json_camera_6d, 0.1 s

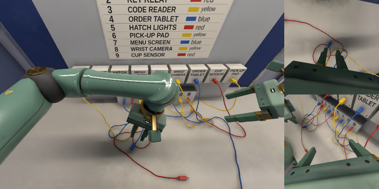R 307 41 369, -55 32 77, 51 -60 62, 108. L -15 148 383, -31 77 56, -93 -36 -2, 27. Base. Head -3 44. Camera 498, 0 -72 -70
{"right": {"position": [0.307, 0.041, 0.369], "rotation": [-0.658, -0.735, -0.164, 0.510, -0.596, 0.621], "gripper": 0.108}, "left": {"position": [-0.015, 0.148, 0.383], "rotation": [-0.182, 0.526, -0.830, -0.934, -0.356, -0.021], "gripper": 0.027}, "base": [0.000, 0.000, 0.000], "head": [-0.053, 0.769]}

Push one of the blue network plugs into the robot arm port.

{"right": {"position": [0.307, 0.041, 0.370], "rotation": [-0.658, -0.735, -0.164, 0.510, -0.595, 0.621], "gripper": 0.108}, "left": {"position": [-0.015, 0.166, 0.397], "rotation": [-0.333, 0.508, -0.795, -0.873, -0.485, 0.056], "gripper": 0.027}, "base": [0.000, 0.000, 0.000], "head": [-0.053, 0.769]}
